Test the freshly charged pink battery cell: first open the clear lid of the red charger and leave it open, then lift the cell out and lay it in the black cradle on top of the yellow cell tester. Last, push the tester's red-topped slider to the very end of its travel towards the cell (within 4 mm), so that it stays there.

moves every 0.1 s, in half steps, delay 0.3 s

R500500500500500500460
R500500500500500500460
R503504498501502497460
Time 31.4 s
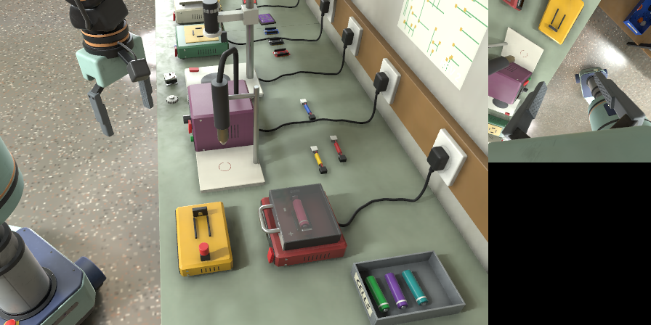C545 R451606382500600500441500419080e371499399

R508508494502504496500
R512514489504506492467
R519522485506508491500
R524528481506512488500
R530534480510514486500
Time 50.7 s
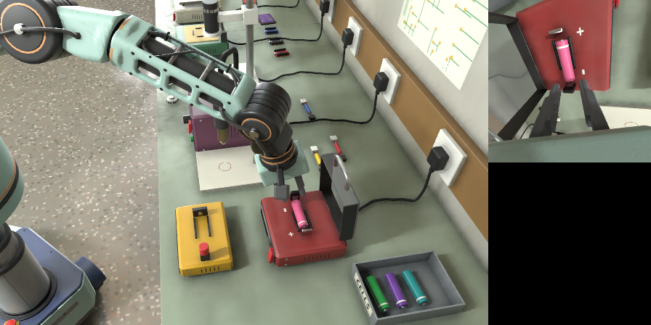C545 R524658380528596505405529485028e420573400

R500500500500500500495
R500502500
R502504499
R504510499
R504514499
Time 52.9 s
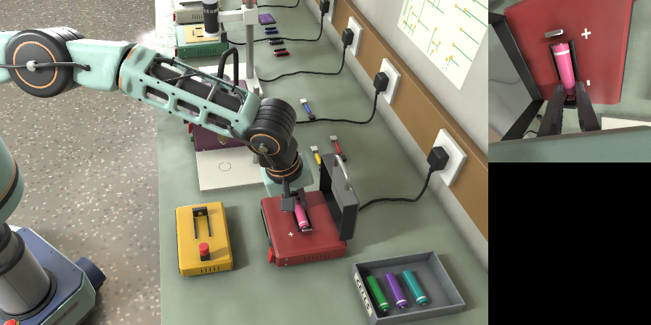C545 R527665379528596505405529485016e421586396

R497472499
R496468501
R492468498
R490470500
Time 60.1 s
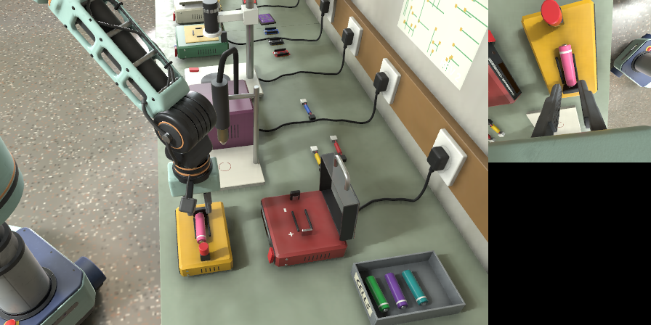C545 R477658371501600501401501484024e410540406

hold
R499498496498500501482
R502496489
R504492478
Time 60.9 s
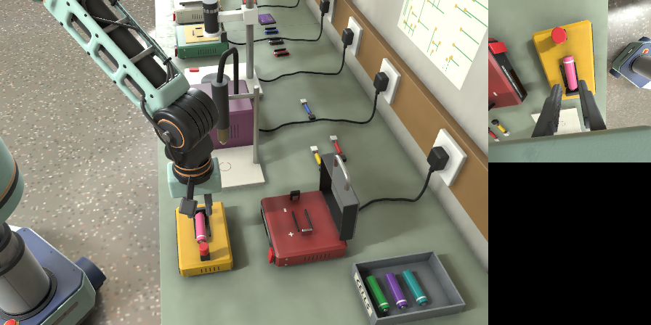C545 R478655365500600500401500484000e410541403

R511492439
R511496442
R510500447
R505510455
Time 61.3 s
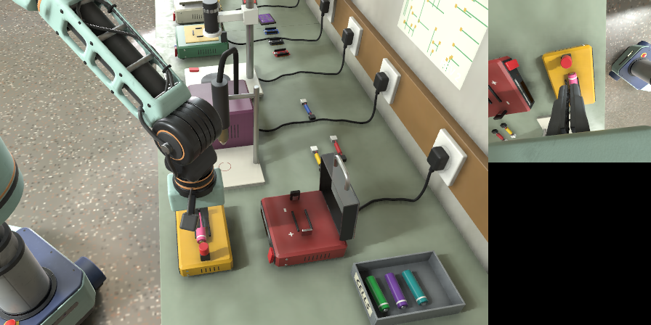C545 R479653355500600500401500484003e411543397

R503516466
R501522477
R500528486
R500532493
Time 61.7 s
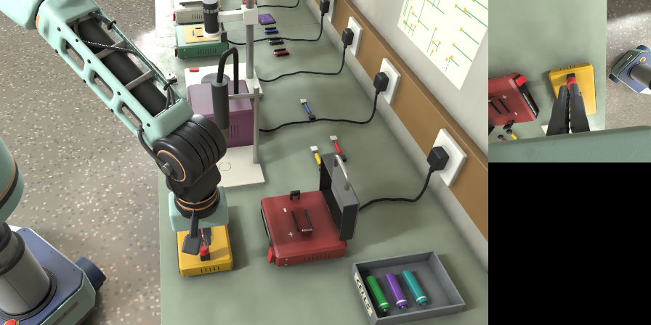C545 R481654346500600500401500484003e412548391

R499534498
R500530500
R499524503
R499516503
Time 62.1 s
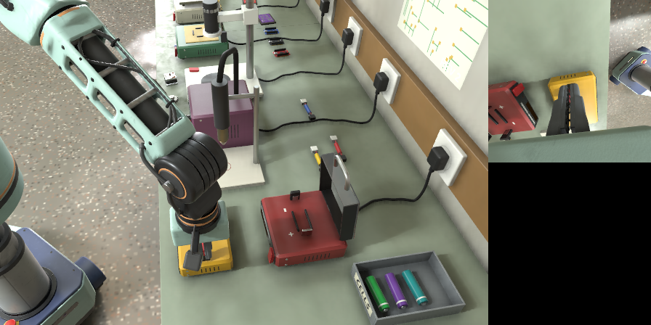C545 R481659344500600500401500484003e413551390

R499512503
R499506503
hold
hold
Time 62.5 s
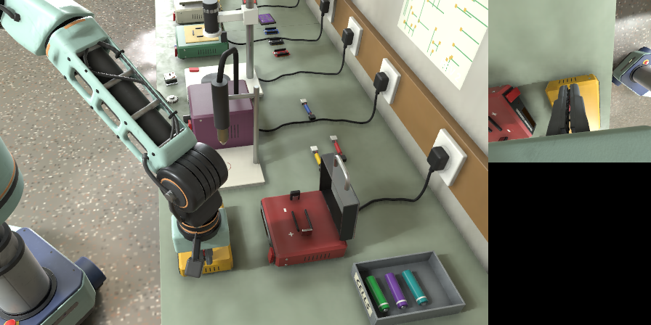C545 R481663344500600500401500484003e414554389

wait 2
R499498503
hold
R499498506
R498500508
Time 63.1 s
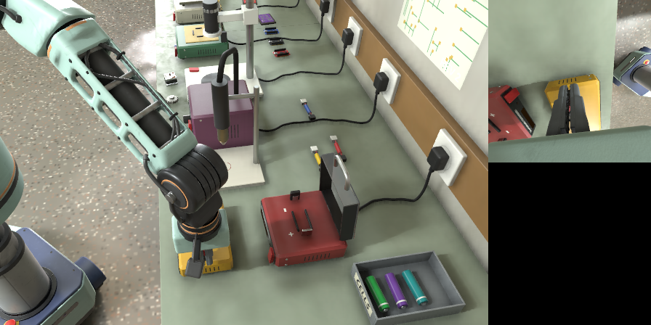C545 R481664345500600500401500484003e414554389

R498500511
R497498514
R495498513
R496498515
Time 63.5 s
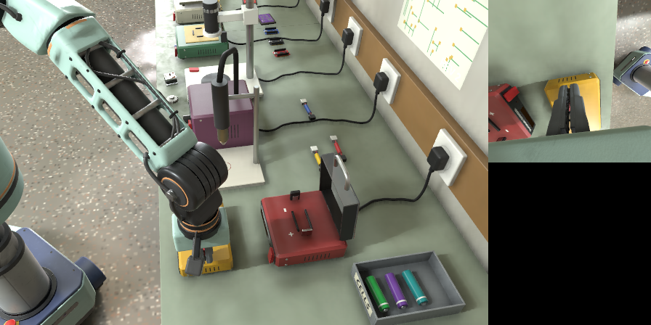C545 R481664346500600500401500484003e414553390

R496498515
R497498517
R496498515502500499497
R496498515502500499504
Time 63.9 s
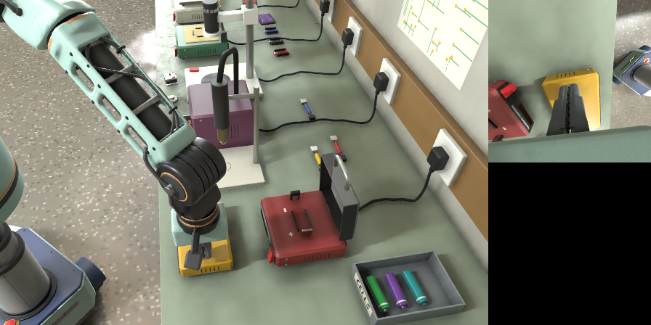C545 R480664348500600500401500484003e414552391

R496498512
R497500509
R498500508500500500497
R499500506500500500503
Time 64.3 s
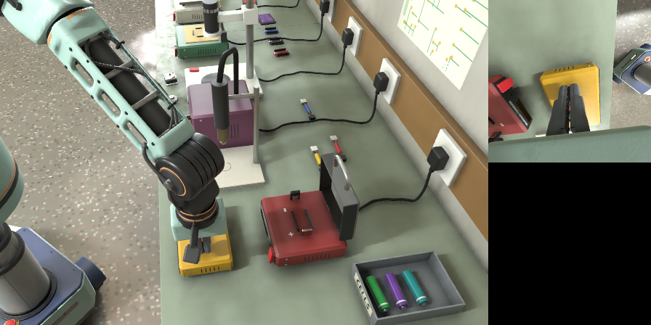C545 R480663351501600501401501484003e413550393

hold
hold
hold
hold
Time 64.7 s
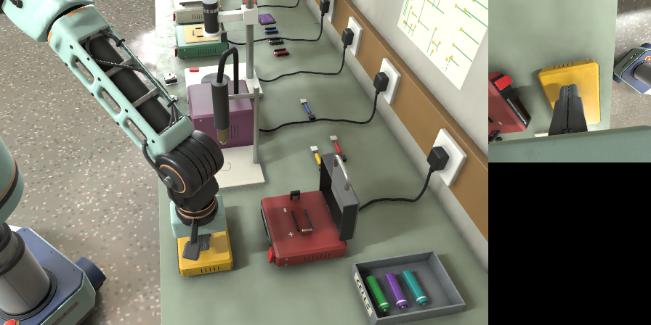C545 R479664352501600501401501484000e413550394

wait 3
R499498503
hold
hold
R499500503
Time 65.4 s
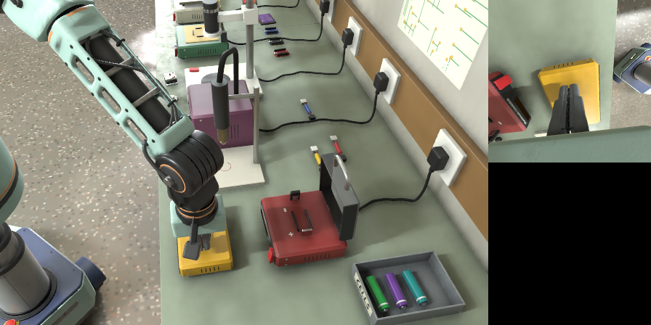C545 R479664352500600501401501484002e413550394

R499500503
R499500506
hold
hold
hold
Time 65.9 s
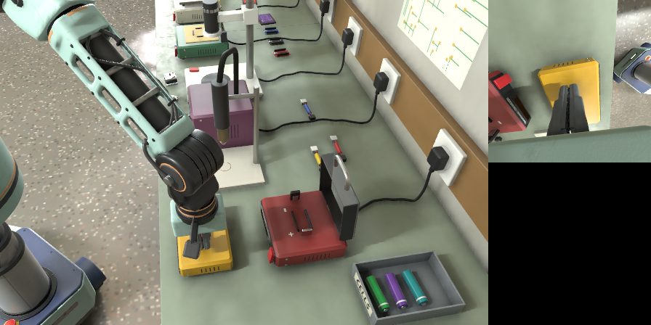C545 R479664353501600501401501484002e413550394

R498498501
R500496500
R501492497
R500486493
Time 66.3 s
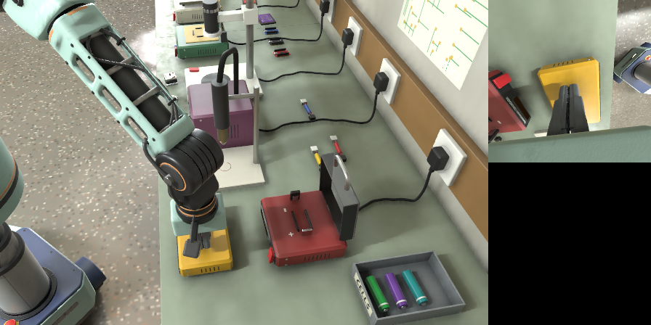C545 R479664353501600501401501484001e413550394

R499480491
R499474491
R499466491
R497460492500500500540
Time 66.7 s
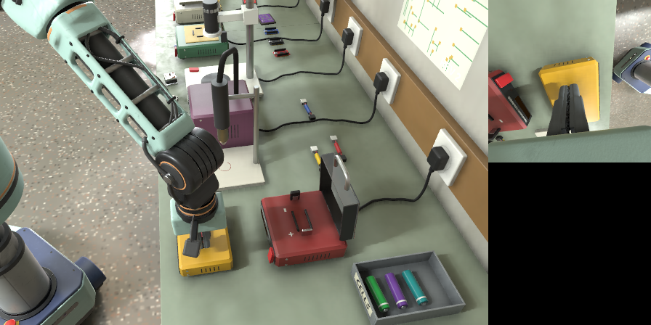C545 R479662352500600501401501484002e413549394

R494452495501500502540
R491446501501500502540
R487440506500500500540
R484440511500500500540
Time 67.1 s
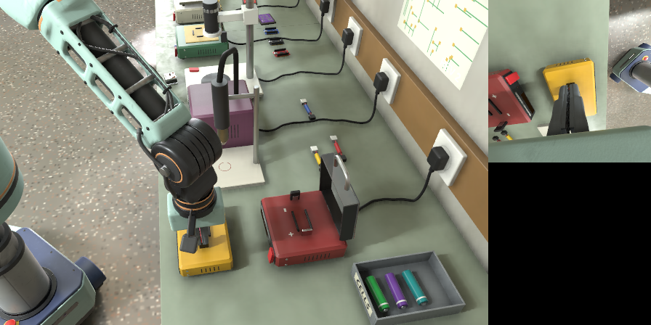C545 R479655351500600501401500484002e411545394

R477440516498500501540e478452527
R474440518498500501540
R470444523
R467450525
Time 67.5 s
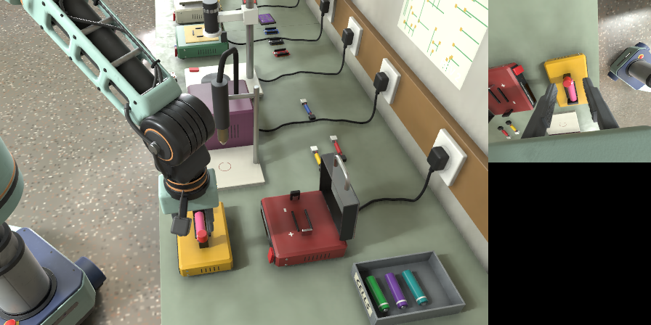C545 R476644353500600501401500484043e407537396

R465458524
R465464524
R469472522
R469478519
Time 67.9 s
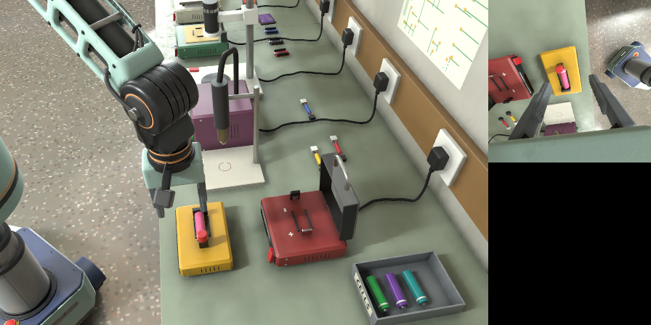C545 R471635357500600500401500484079e402528401

R479488515
R485492510
R492496503
hold
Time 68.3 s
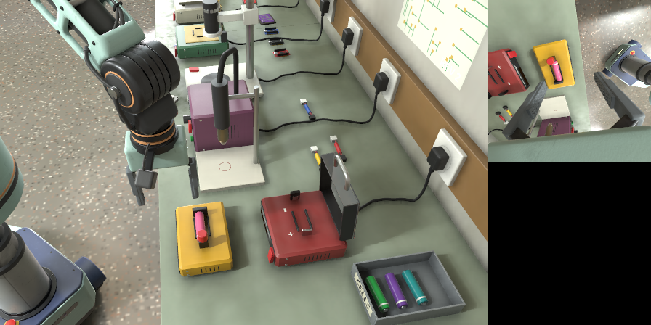C545 R465631360500600500401500484080e398522404

hold
hold
hold
hold
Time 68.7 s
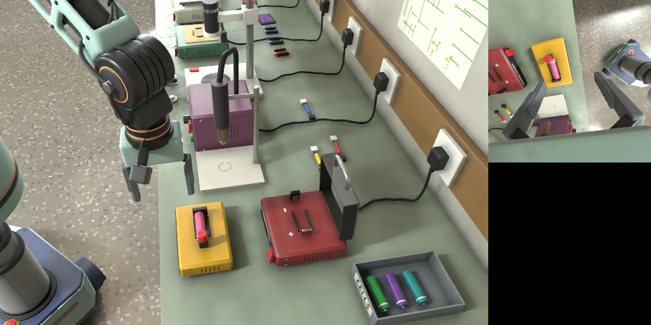C545 R464630361500600500401500484080e397521404

hold
hold
hold
hold
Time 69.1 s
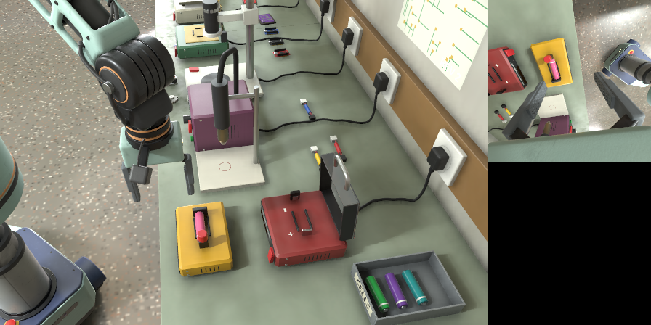C545 R464630361500600500401500484080e397521404

hold
hold
hold
hold
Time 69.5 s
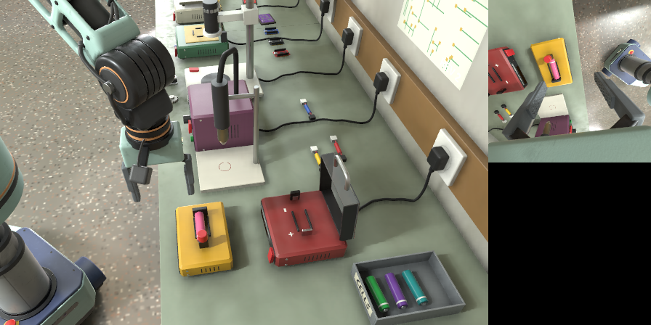C545 R464630361500600500401500484080e397521404

done
